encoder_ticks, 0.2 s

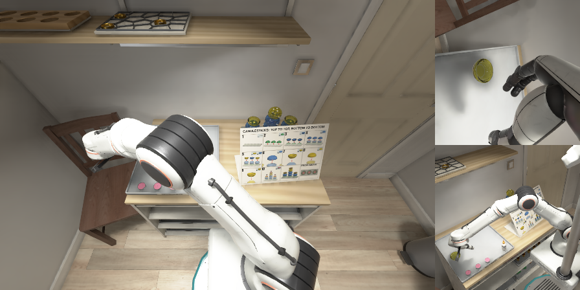R joints -59 41 84 -68 63 34, 524 474 147, 13 -53 -84, 89 44 -14, 87, tips 21 12 177, 34 120 178, 9 121 178, -14 57 94, -30 55 84. Torso joints 586. Base. Head 0 50. Camera 18 159 828, 64 0 -77, 0 -100 0
1376,2514,3000,1270,2767,2430,87,21,12,177,34,120,178,9,121,178,-14,57,94,-30,55,84,586,0,0,2048,2047,2622

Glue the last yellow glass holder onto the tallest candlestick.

1381,2539,2958,1270,2793,2498,87,21,12,177,33,121,178,9,121,178,-14,57,94,-30,55,84,586,0,0,2048,2047,2622
